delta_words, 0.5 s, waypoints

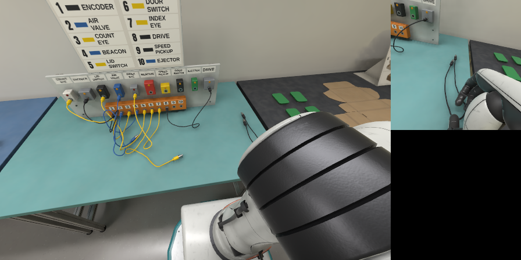R 337 533 312, -39 92 -2, 5 4 100, 10, tips 24 44 155, 25 89 157, 9 62 105, -14 57 94, -31 55 84. Base. Head -8 49. Camera 1410, 0 75 66, 100 0 0

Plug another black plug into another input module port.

R left 25 up 15 away 105 tipnear 11 cw 31 tipleft 3 open 1t499500500i500500500m500500500r500500500l500501500 B500500500 E501500
